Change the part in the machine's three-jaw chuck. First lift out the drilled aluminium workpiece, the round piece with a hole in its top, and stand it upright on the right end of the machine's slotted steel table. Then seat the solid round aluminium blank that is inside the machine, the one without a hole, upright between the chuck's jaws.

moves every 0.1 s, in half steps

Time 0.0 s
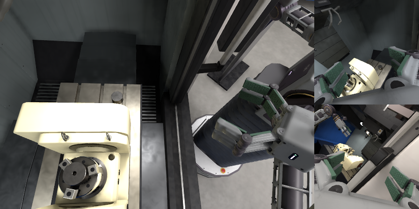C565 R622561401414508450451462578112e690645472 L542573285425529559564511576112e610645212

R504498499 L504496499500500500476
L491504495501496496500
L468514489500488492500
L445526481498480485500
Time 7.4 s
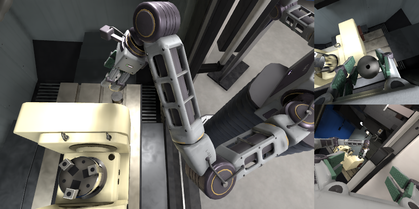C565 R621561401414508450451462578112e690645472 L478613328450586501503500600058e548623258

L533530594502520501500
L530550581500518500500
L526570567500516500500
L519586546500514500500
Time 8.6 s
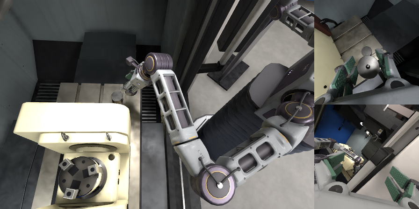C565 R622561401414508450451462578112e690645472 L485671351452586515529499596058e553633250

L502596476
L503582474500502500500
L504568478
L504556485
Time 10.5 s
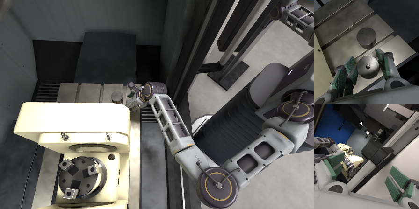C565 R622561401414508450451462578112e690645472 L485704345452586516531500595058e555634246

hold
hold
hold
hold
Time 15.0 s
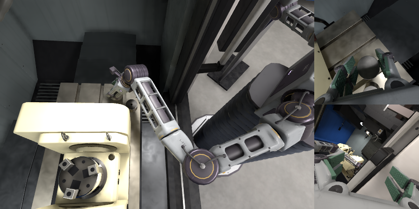C565 R622561401414508450451462578112e690645472 L465692356452586515531501595058e548641262

L502488499
hold
hold
hold
hold
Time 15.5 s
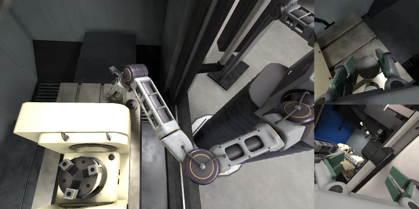C565 R621561401414508450451462578112e690645472 L465692356452586515531501595058e548641262

L506492500
hold
hold
hold
L504468499502498501500
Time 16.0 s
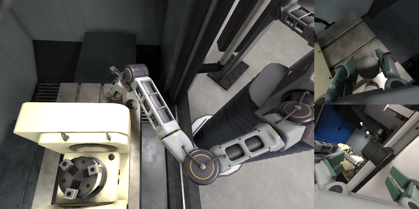C565 R622561401414508450451462578112e690645472 L465692356452586515531501595058e548641262

L504438499502496501500e494484507
L504410499500496500500
L506398502501496498500
L504390501500494500500
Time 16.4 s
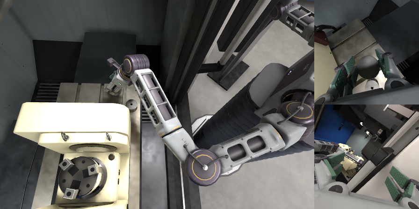C565 R622561401414508450451462578112e690645472 L466675356452586514528500596058e547637262

L502386501500494500500
L504384501500494500500
L504384499500494500500
L503384495500494500500
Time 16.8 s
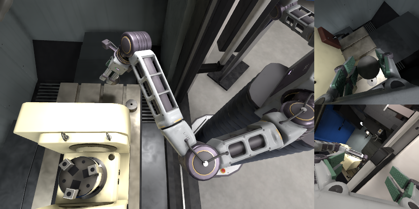C565 R621561401414508450451462578112e690645472 L465651356451586512523500597058e544632267

L503386488500494500500
L502390478500492500500
L500394461499490502500
L497408441499488502500
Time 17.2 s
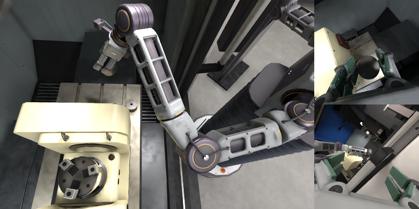C565 R622561401414508450451462578112e690645472 L465627351451587509517500598058e543626272

L496422422500484500500
L494442405500482500500
L494460397500480500500
L493478393500480500500
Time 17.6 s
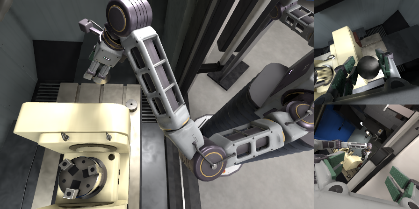C565 R622561401414508449451462578112e690645472 L462615331450587502504500600058e545623266

L494490391500482500500
L494496391500482500500
L493498393500484500500
L494498391498484499500
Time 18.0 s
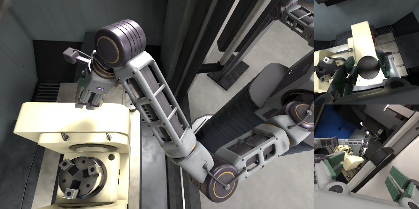C565 R622561401414508450451462578112e690645472 L460615307450587496491499600058e550622254

L494498389498482499500
L494498391500482500500
L495498393500484500500
L496498391500484500500
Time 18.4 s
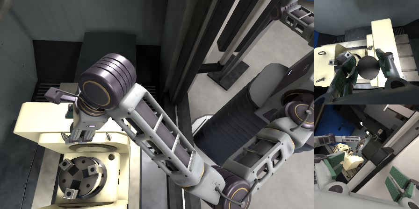C565 R622561401414508449451462578112e690645472 L457616282452587489478500598058e556621244

L494498391500484500500
L494500399499484502500
L497502412499488502500
L500508438500490500500
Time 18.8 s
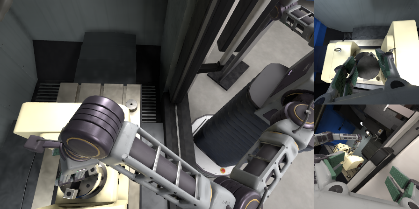C565 R622561401414508450451462578112e690645472 L454617260453587484467499595058e562621238

L503512466
L504508486498496499500
L505498497
hold
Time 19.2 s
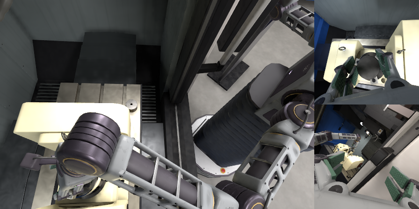C565 R622561401414508450451462578112e690645472 L454620255454587482464500593058e563620236

hold
hold
L506498502499502502500
L505502505
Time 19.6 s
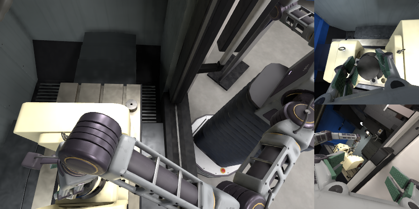C565 R621561401414508450451462578112e690645472 L454620255453587482465500594058e564620236

L503504505499502502500
L503504503
L504506501
L506506500
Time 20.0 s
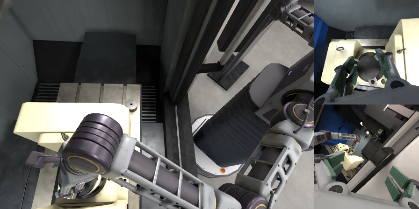C565 R621561401414508450451462578112e690645472 L454623256453586483465500594058e565620235

L506504500
L504504499
L504506501
L506506502
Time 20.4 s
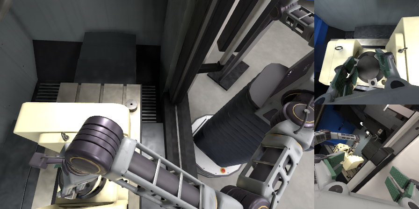C565 R622561401414508450451462578112e690645472 L454625256453586483465500594058e566620233

L506504502
L504504499
L504504499
L506504500
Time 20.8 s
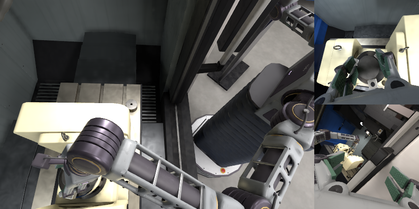C565 R622561401414508450451462578112e690645472 L454628256453586483465500594058e567620233

L506506502
L504506501
L504494501
hold
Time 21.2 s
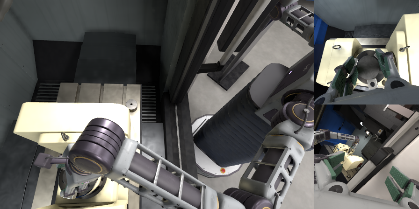C565 R622561401414508450451462578112e690645472 L454628256453586483466500594058e567620232

hold
hold
hold
hold
L504496499500500500516
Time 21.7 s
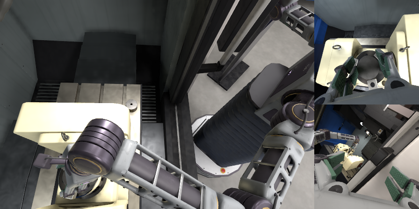C565 R622561401414508450451462578112e690645472 L454628256453586483465500594058e567620232

hold
hold
L504496501
L504494501500500500516
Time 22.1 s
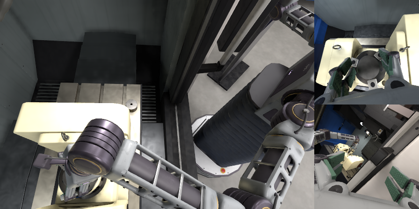C565 R622561401414508450451462578112e690645472 L454628256453586483465500594077e567620232

L508476502
L515452504
L530438510498500506500
L543436516497498512500
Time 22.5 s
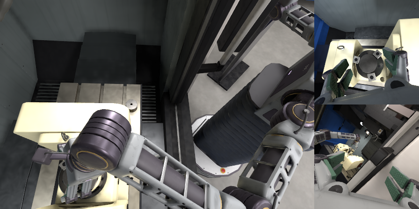C565 R621561401414508449451462578112e690645472 L458619257450585482465500594090e567620233

L557444517493498519500
L567458522490500522500
L574468526489500526500
L579472529490500528500e563496459
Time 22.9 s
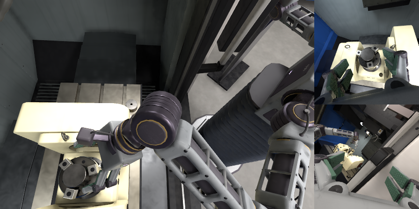C565 R622561401414508449451462578112e690645472 L472610262436572476465500594090e578617224

L575474528491500527500e554496469
L564476525492500523500e544498476
L543484518494500515500e526494488
L521492508e507498498
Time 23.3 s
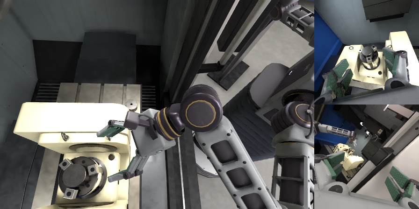C565 R622561401414508449451462578112e690645472 L484606267426561472465500594090e589616218

Le498500501
hold
hold
hold
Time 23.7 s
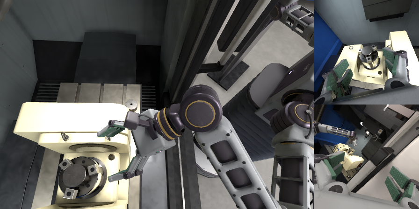C565 R621561401414508449451462578112e690645472 L484607267426561472465500594091e589616218

hold
hold
hold
L504496501
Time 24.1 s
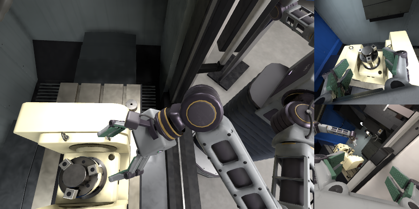C565 R622561401414508450451462578112e690645472 L484607267426561472465500594090e589616218

hold
hold
hold
hold
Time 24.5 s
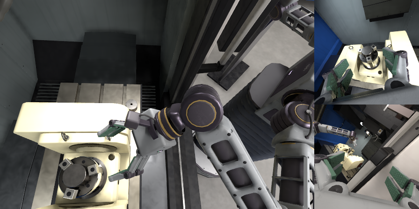C565 R622561401414508450451462578112e690645472 L484607267426561472465500594090e589616218

hold
hold
hold
hold
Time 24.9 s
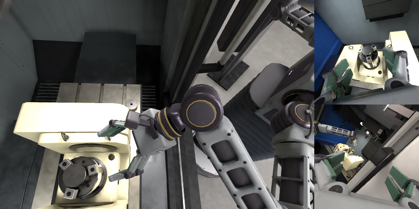C565 R622561401414508450451462578112e690645472 L484607267426561472465500594090e589616218

done
